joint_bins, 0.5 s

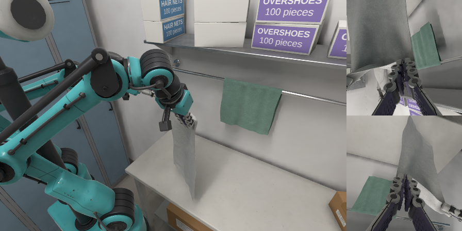R joints 43 -34 59 23 70 -51, 292 -293 499, 49 4 -87, -7 100 1, 1. L joints -31 -27 80 30 38 -36, 391 -125 493, 52 -66 -53, 79 62 0, 1. Torso joints 163. Camera -121 -573 868, 64 52 -56, 60 -80 -7

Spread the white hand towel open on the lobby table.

125 150 138 95 116 200 0 108 186 162 147 107 114 0 128
